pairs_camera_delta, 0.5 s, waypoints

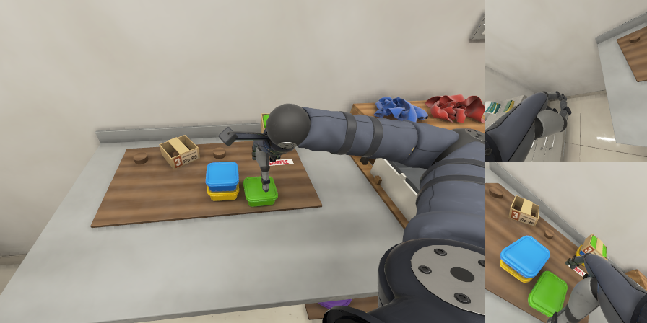R 49 23 584, 0 76 65, -12 -64 76, 96, tips 15 -12 123, 24 106 124, 6 106 125, -10 41 66, -21 39 59. L -544 140 277, 2 78 62, 58 50 -64, 0, tips 33 -78 95, 28 -110 122, 5 -40 64, -10 -37 59, -22 -38 55. Base. Head -34 40. Camera 502, 0 -77 -64

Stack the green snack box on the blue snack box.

R: position x=-1 y=+45 z=+39 rotation rx=-0.1 ry=-0.4 rz=-0.4 thumb thumb_x=+0 thumb_y=+0 thumb_z=+0 middle middle_x=+0 middle_y=+0 middle_z=+0 ring ring_x=+0 ring_y=+0 ring_z=+0 little little_x=+0 little_y=+0 little_z=+0 | L: position x=+0 y=+0 z=+0 thumb thumb_x=+0 thumb_y=+0 thumb_z=+0 index index_x=+0 index_y=+0 index_z=+0 middle middle_x=+0 middle_y=+0 middle_z=+1 ring ring_x=+0 ring_y=+0 ring_z=+0 little little_x=+0 little_y=+0 little_z=+0 | base forward=+0 left=+0 turn_left=+0.0
